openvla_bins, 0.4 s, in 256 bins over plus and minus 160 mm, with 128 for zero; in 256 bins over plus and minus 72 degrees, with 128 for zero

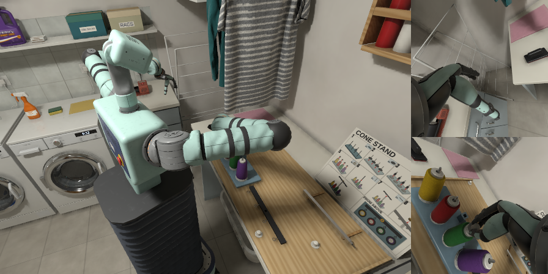R 145 44 1075, 6 80 60, 78 -41 47, 9, tips 13 26 104, 20 47 105, 5 49 105. L -211 -286 1348, 6 80 60, -54 53 -65, 81, tips 13 10 103, 18 -89 104, 3 -90 105. Base. Camera 861, -6 -80 -60

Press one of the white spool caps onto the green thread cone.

128 134 133 128 128 128 0 128 129 128 128 128 128 128 128 128 128 128 128 128 128 128 255 128 128 128 128 128 128 128 128 128 128 128 128
